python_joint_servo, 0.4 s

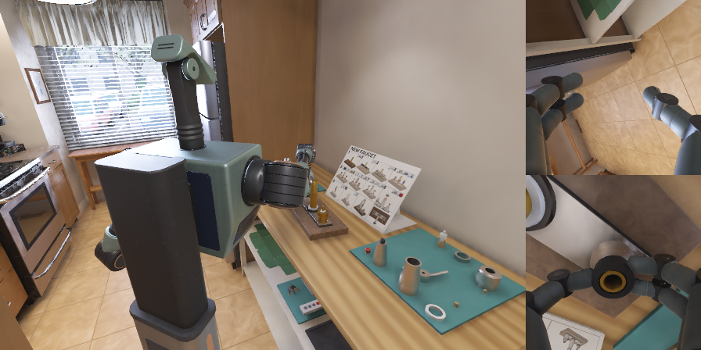R joints 63 -12 35 -5 -99 -69, 679 -119 926, 0 -1 -100, 20 98 -1, 27, tips 0 -25 129, 12 20 130, -12 20 130. L joints -23 18 120 0 -54 21, 458 328 800, 69 13 -72, -71 -8 -70, 60, tips 0 39 145, 12 -38 147, -12 -38 146. Torso joints 708. Base. Camera -434 -426 1498, 84 40 -37, 42 -91 -5
right.servo_j([1.107, -0.201, 0.607, -0.096, -1.720, -1.200])
right.gripper.move(0.027)
right.move_thumb(0.000, -0.025, 0.129)
right.move_index(0.012, 0.020, 0.130)
right.move_middle(-0.012, 0.020, 0.130)
left.servo_j([-0.394, 0.321, 2.090, 0.007, -0.947, 0.372])
left.gripper.move(0.060)
left.move_thumb(0.000, 0.039, 0.145)
left.move_index(0.012, -0.038, 0.147)
left.move_middle(-0.012, -0.038, 0.146)
torso.move(0.708)
base.move(0.000, 0.000, 0.000)

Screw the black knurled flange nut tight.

right.servo_j([1.115, -0.200, 0.591, -0.092, -1.719, -0.332])
right.gripper.move(0.013)
right.move_thumb(0.000, -0.017, 0.126)
right.move_index(0.012, 0.013, 0.127)
right.move_middle(-0.012, 0.013, 0.128)
left.servo_j([-0.394, 0.321, 2.090, 0.006, -0.947, 0.373])
